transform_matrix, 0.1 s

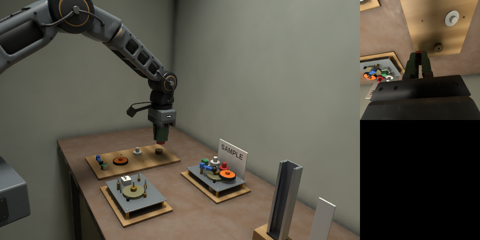R 613 -43 98, 1 0 -100, 26 96 0, 11. Base. Camera 22 -636 422, 72 62 -30, 67 -74 6
matrix: -0.965 0.263 0.009 0.613 0.263 0.965 0.001 -0.043 -0.008 0.003 -1.000 0.098; gripper: 0.011
base: 0.000 0.000 0.000

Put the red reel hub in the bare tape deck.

matrix: -0.965 0.264 0.006 0.584 0.264 0.965 0.001 -0.063 -0.005 0.003 -1.000 0.104; gripper: 0.008
